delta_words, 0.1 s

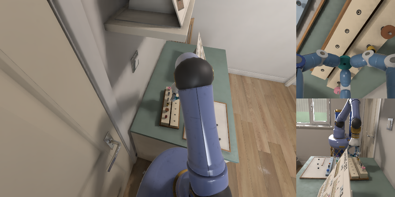R 184 662 495, 1 100 0, -99 1 17, 18, tips 0 -18 133, 14 8 133, -15 8 133. Base. Camera 783, 0 80 60, 100 0 0

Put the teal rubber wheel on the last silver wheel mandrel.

R left 31 down 5 away 21 cw 1 close 15t500502499i496498498m504498497 B500500500
